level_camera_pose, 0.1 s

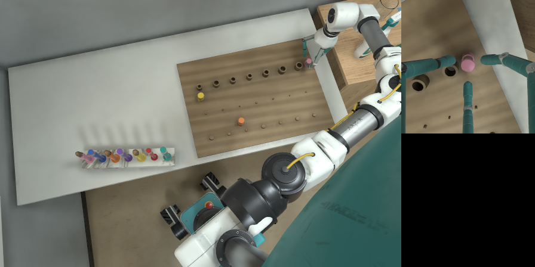R 470 1144 635, 0 100 0, 73 0 -69, 45, tips 0 -29 200, 25 14 199, -25 14 200. Base. Camera 1212, 0 97 26, 100 0 0
R617786409500600500573500431045t500500500i500500500m500500500 B500500500

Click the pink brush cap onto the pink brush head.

R617790409500600500573500431044i500501501m500501500
